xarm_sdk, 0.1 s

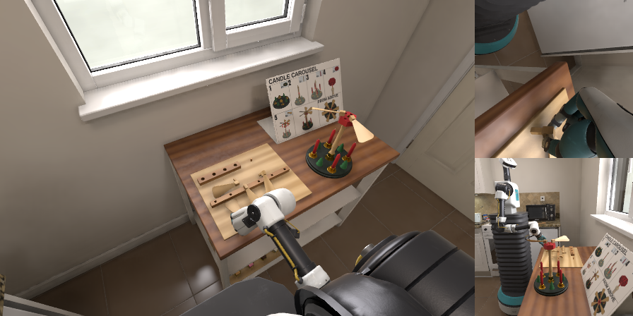R 371 -230 817, 57 -19 -80, -14 93 -33, 2, tips 15 34 125, 16 58 126, 7 44 74, -10 40 66, -22 39 60. Base. Head -28 49. Camera 59 -40 1560, 58 -31 -75, -47 -88 0
arm.set_servo_cartesian([371.0, -229.8, 816.7, -157.8, 30.5, -159.5])
arm.set_gripper_position(17)
arm.move_thumb(14.9, 33.8, 124.8)
arm.move_index(15.9, 57.9, 126.3)
arm.move_middle(6.7, 43.6, 74.2)
arm.move_ring(-10.4, 40.3, 66.1)
arm.move_little(-21.6, 39.3, 59.6)
base.move(0.0, 0.0, 0.0)
head.move(-27.9, 48.7)

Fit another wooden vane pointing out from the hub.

arm.set_servo_cartesian([371.1, -229.8, 816.4, -157.8, 30.5, -159.5])
arm.set_gripper_position(0)
arm.move_thumb(15.9, 43.8, 121.8)
arm.move_index(16.9, 47.9, 122.3)
arm.move_middle(6.7, 43.6, 71.2)
arm.move_ring(-10.4, 40.3, 63.1)
arm.move_little(-20.6, 39.3, 57.6)
base.move(0.0, -0.1, 0.0)
